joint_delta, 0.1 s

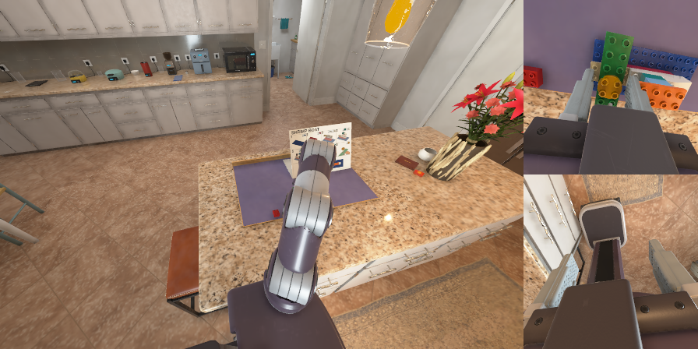R joints -15 1 6 125 0 48 15, 330 -114 1221, 0 0 -100, 0 -100 0, 94. L joints 58 36 33 76 -11 27 42, 296 602 1022, 0 18 -98, 100 -1 0, 43. Torso joints 864. Base. Head 76 45. Camera -39 81 1743, 17 69 -70, 97 -24 0

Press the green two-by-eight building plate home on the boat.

R500500500500500499500500 L500496500503500501499503 B500500500
